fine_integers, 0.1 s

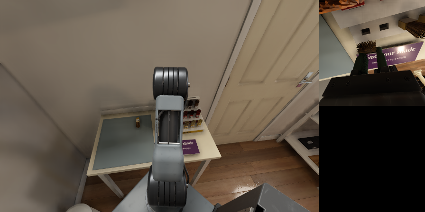R 283 -296 90, -7 -7 -100, -67 -74 10, 23. Base. Head -48 44. Camera -5 106 783, 48 -53 -70, -74 -67 0
28306,-29557,9035,28452,-10931,-531,2283,0,0,0,-8353,7725

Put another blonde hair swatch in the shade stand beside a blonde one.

26540,-32016,9172,27366,-10343,3817,1375,11,-7,-1,-8358,7728
